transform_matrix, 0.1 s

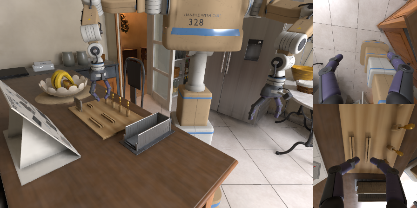R 204 -538 134, 0 2 -100, -68 74 2, 26, tips 0 -22 146, 0 21 147. L 398 203 131, 0 0 -100, 13 -99 0, 113, tips 0 65 146, 0 -65 147. Base. Camera 1036 -315 481, -91 6 -42, 6 100 3
right matrix: -0.737 -0.676 -0.005 0.204 -0.676 0.736 0.019 -0.538 -0.009 0.017 -1.000 0.134; gripper: 0.026; thumb: 0.000 -0.022 0.146; index: 0.000 0.021 0.147
left matrix: 0.991 0.135 0.004 0.398 0.135 -0.991 0.001 0.203 0.004 -0.001 -1.000 0.131; gripper: 0.113; thumb: 0.000 0.065 0.146; index: 0.000 -0.065 0.147
base: 0.000 0.000 0.000

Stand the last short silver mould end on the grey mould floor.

right matrix: -0.737 -0.676 -0.001 0.178 -0.676 0.737 0.013 -0.587 -0.008 0.010 -1.000 0.135; thumb: 0.000 -0.021 0.146
left matrix: 0.991 0.135 0.004 0.398 0.135 -0.991 0.001 0.203 0.004 0.000 -1.000 0.131; index: 0.000 -0.064 0.147
